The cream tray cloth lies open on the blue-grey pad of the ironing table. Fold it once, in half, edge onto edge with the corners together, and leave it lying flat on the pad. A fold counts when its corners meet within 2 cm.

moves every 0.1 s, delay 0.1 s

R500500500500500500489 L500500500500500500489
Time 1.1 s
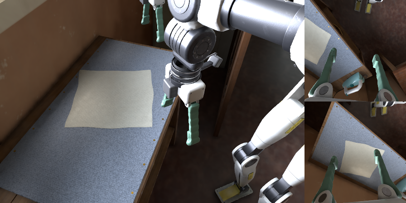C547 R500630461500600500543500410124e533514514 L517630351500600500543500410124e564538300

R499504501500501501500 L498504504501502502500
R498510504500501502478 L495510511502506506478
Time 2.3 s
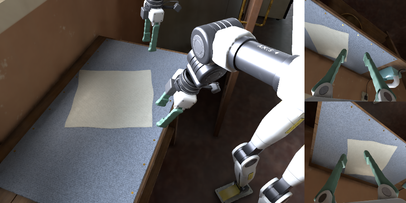C547 R496651468488599497533502406056e535529522 L505650375459590517499518402056e564555298

R496520507498503504500 L489519525500510515500
R496520507498503504486 L489520524500510516485e501517508
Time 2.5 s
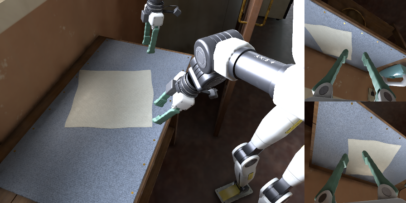C547 R495655470485599497531502405045e535532523 L503654381451585520490517402045e565559299

R497520507499503503500 L489519524499510516500
R496520507499503503485 L489519524499510516485e504525509
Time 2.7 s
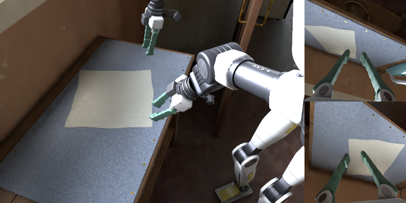C547 R494659471482598496529501404034e537536525 L500659386443579523481515403034e565563301

R496520507498502504500 L488519524499509516500e507534508
R496520507498503504500 L489519524498508516500e509536510
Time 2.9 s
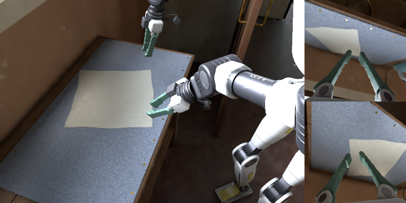C547 R493664473480598495527501404023e537538525 L498663391437573527472511405022e565568304

R497518506499503504500 L491517522498507515500e509532512
R497514504499502503500 L492514517498506513500e508525511
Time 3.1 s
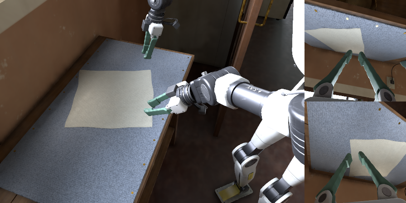C547 R492668475477597495524500403023e538540526 L496667396430566529466505406022e567576306

R498509503499501502500 L495508510499504509500e505516508
L498503504
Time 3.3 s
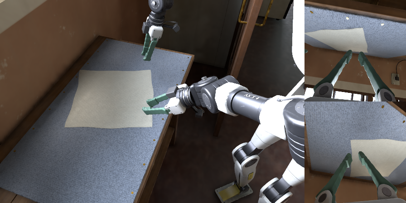C547 R492671476475597495523500403023e537541526 L494670400426560531462501407022e569581309

hold
hold
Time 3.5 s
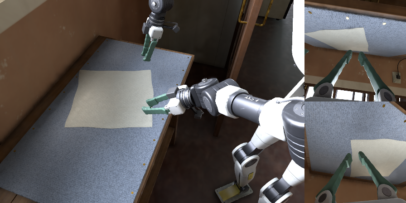C547 R492671476475597494523500403023e538542526 L494670400425559531461500408022e569583310

R500502500 L500502500
R499509500 L499509499e504511500
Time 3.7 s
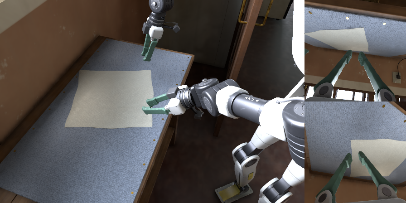C547 R492671476475597494523500403023e538542526 L494670400425559531461500408022e569583310

R498518499 L498517499e509521501
R498527499e471498475 L499527499e514530504
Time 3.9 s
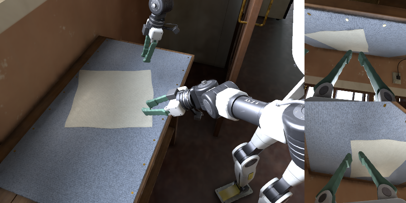C547 R491674476475597494523500403023e536542525 L494672400425559531462500408022e570585310

R497533498e465500467 L499533500e517534508
R499531499e470505469 L500531500e517532509
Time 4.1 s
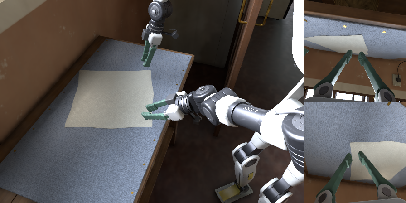C547 R491681475475597495523500403023e530541519 L493679400426559531462500408022e573591311

R500524499e482509480 L500524500e515525508
R500516500e491509490 L500516500e511518506
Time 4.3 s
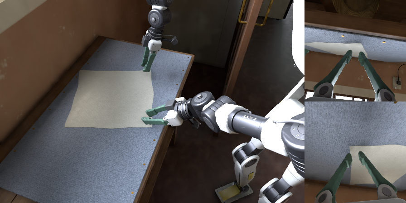C547 R491687475475597495523500403023e522542512 L493685400426559531461500408022e577598313

R501511501e495507495 L501511501e508512505
R500506500 L501507500e504507504
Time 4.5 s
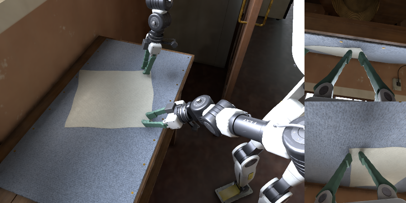C547 R491691475475597494523500403023e520545509 L493689400425559531461500408022e580602314

R499503499 L500505499e502503503
R500502500 Le501502502
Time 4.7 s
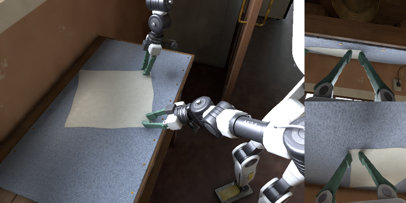C547 R491692475475597494523500403023e519546508 L493690400425559531461500408022e581604315

hold
R500502501
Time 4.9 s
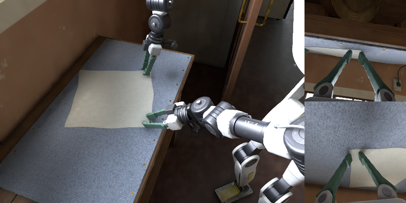C547 R491692475475597494523500403023e519546508 L493690400425558532461500408022e581604315

hold
R500502500500500500490 L500503500499500500490
R500503499500499500490 L500503502499499500490
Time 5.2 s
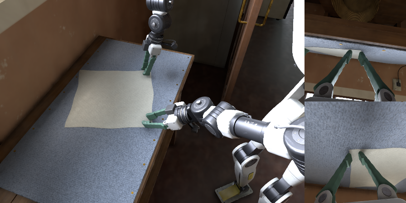C547 R491692475475597494523500403023e519546508 L493690400425558532461500408022e581604315

R500504497500499500490 L500504504500499499490e503506504
R500504495500500500490 L499504503500500499495e503506503
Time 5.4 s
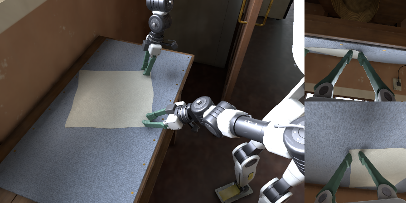C547 R491692474475597494524500403021e519546508 L493690401425558531462500408013e581604316

R500503495500500500493 L500504503500500500494
R499503496500500499495 L499504503499500500500
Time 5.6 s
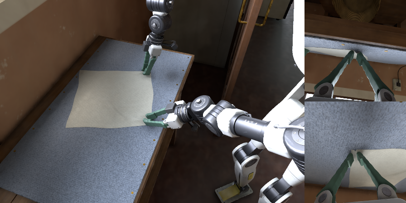C547 R491692474474596494524500403010e519546507 L493690401425558531462500408007e582606316

R499503498 L500504502499500499495
R499503499500500500495 L500504502
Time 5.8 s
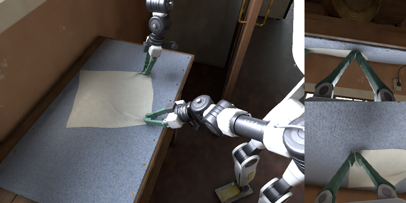C547 R491692472475597494524500403002e518546506 L493690402425558531462500407002e582606317

R499503499
hold
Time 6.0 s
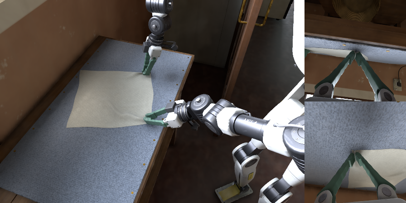C547 R491692472475597494524500403001e518546506 L493690402425559531462500407001e582606317

hold
hold
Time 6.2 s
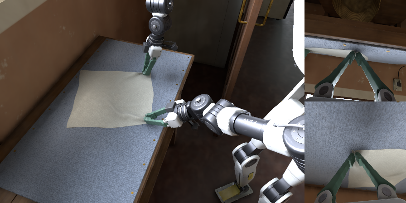C547 R491692472475597494524500403001e518546506 L493690402425559531462500407001e582606318

hold
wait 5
R499491500 L500492500500500500500
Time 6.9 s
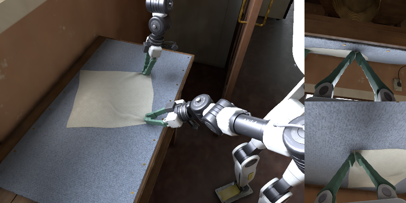C547 R491692472475597494524500403001e518546506 L493690402425559531462500407001e582606317

R499477498 L500478499501500501500
R498462493e522484526 L499461494501499502500e490483476
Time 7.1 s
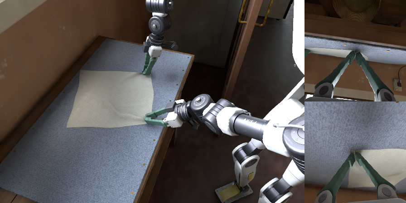C547 R491691472475597494524500403001e519545507 L493689402425559531462500408001e582605316

R499454489500499500500e530490533 L500453490501499502500e488479471
R497451486500498500500e524489524 L500450486501499502500e491479469
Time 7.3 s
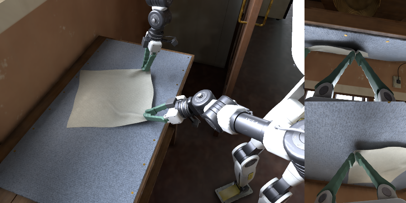C547 R490683471475597493524500403001e523542513 L493681401424557531463500407001e579602311

R495452483501498499500e513485510 L500452482501498502500e494481469
R493452480501498499500e503481501 L498452480501497502500e496482470
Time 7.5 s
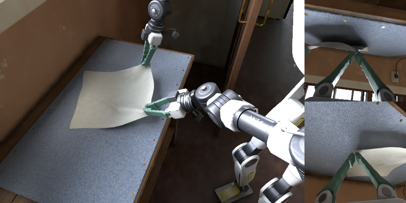C547 R490672468474596492526499403001e530540519 L494670398423556530463500407001e577598304

R494454479501498499500 L499454479501498502500e497484471
R494453479501498500500 L500453479501498502500e499484472
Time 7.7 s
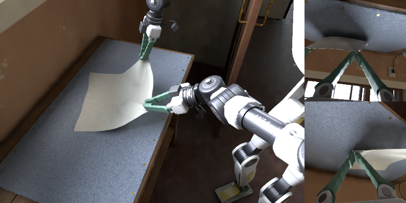C547 R489661463475597492527499404001e531536520 L493659394422555529465500406001e577593297

R496452479501497500500 L501452480501497502500e501486474
R497451481 L502451482501497503500e502488478
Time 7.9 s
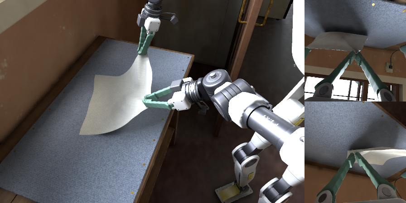C547 R487651459475596492528500404001e531531519 L493649389420553528467500406001e576590291

R498452485500498499500 L503451484500498503500e503490481
R499451488 L503450489500499502500e502493486
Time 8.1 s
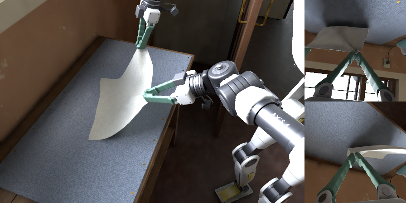C547 R487640454475596492530500405001e532526518 L494638385419551527469500405001e577587286

R502450492 L503450493501499502500e501497493
R501449497 L501450496501499502500e500501501
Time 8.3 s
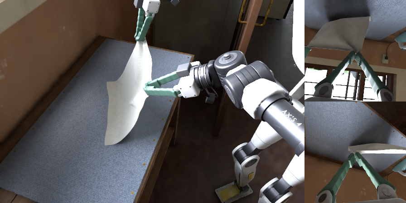C547 R487629451475596491532499405001e533521518 L495627382418550527469500405001e577585282

R496453499 L496453499500499502500e497500507
R478474498 L479473499e494492508
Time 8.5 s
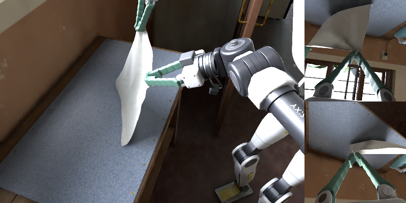C547 R487618451475596491532499405001e536517519 L495616381417548527470500405001e578585281

R460497496 L460497496500500501500e492486505
R452516494 L451515495e492487504
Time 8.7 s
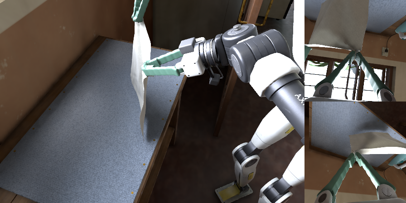C547 R484611450475597492531500405001e536512516 L492608381416547526470500405001e576584283

R452525494 L453525494e493493508
R455528496 L457528495e494496512
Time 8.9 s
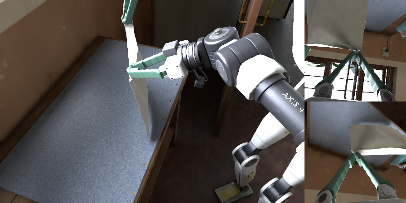C547 R473614449477597492531500405001e531510510 L481611380416547526470500405001e575581285

R459530497 L459529496e494500517
R460532496 L460531496e495503521
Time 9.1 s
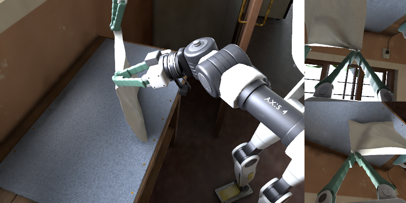C547 R463620448477597492531500405001e525511504 L471618379416548526470500405001e573580287

R460535496 L461536496e495506526
R464539496 L465540496e497510529
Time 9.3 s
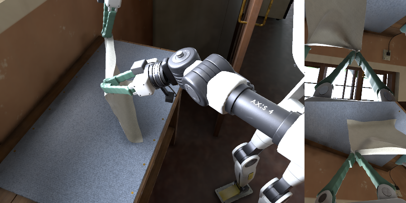C547 R455627447477597492531500405001e519514497 L463624378416547527470500405001e572581292

R470542497 L471542496e499513531
R481538499 L482538498e501513527
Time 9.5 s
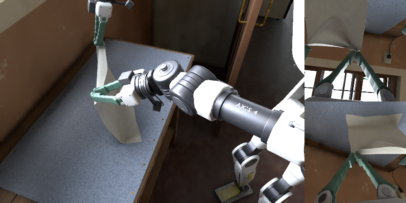C547 R447635446477597492532500405001e514518491 L455633377416547527470500405001e571583298

R490531501 L491530499e502512521
R496517501 L498518500e502508511
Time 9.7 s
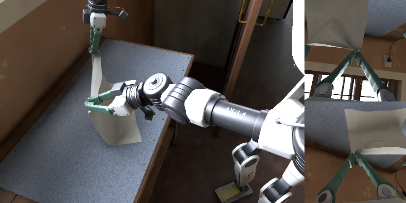C547 R442644445477597492532499405001e510523486 L450641376416547527469500405001e571585305

R500506500
L500501500
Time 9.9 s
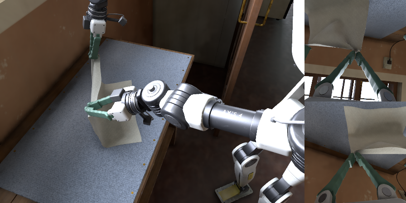C547 R441648445476597492532500405001e509526485 L449645376416547527469500405001e571587307

hold
hold
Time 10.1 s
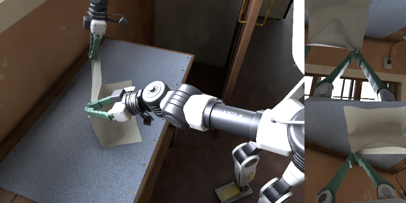C547 R441648445476597491532500405001e509526486 L449645376416547527470500405001e571587307

hold
R500500500
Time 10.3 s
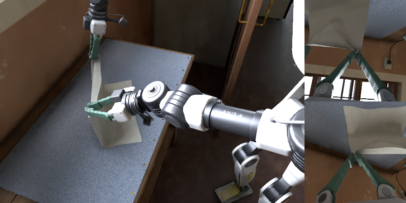C547 R441648445476597491532500405001e509526486 L449646376416547527470500405001e571587308

hold
hold
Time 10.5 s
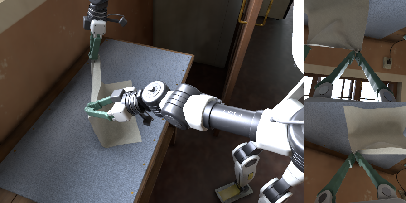C547 R441648445476597491532500405001e509526485 L449646376416547527470500405001e571587308

hold
hold
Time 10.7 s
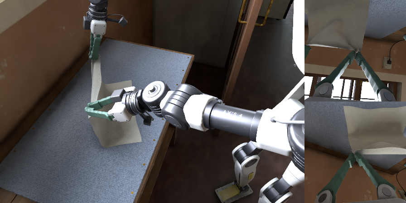C547 R441648445476597492532500405001e509526485 L449646376416547527470500405001e571587308

hold
hold
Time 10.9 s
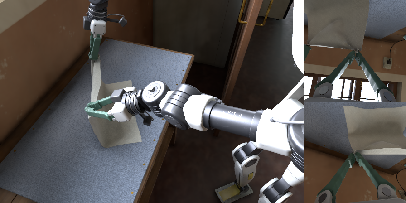C547 R441648445476597491532500405001e509526485 L449646376416547527470500405001e571587308

hold
hold
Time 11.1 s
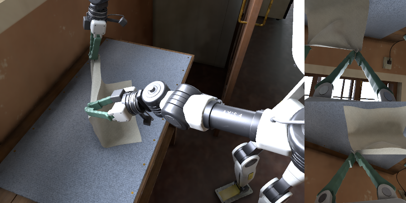C547 R441648445476597491532500405001e509526486 L449646376416547527470500405001e571587308

hold
hold
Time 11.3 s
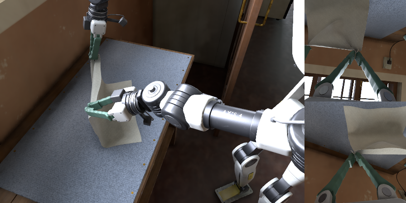C547 R441648445476597492532500405001e509526485 L449646376416547527470500405001e571587308

hold
hold
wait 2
